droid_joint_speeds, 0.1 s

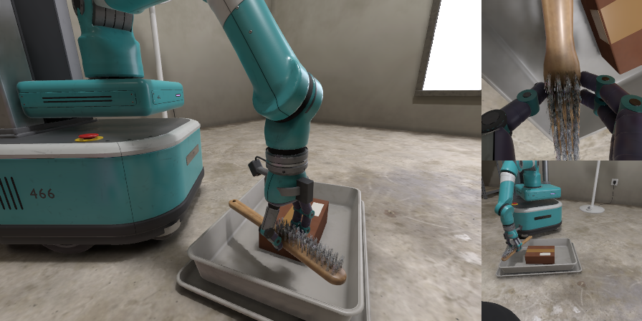R joints 37 82 64 -3 39 -90, 448 -270 98, 4 5 -100, 80 60 7, 24, tips 0 -18 121, 10 20 122, -10 20 123. Torso joints 5. Camera 388 -592 333, -4 95 -30, 100 3 -2

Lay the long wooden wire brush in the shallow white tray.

[0.01, 0.00, 0.07, 0.08, -0.14, 0.03, 0.91, 0.000, 0.000, 0.000, 0.000, 0.000, 0.000, 0.000, 0.000, 0.000, 0.000]
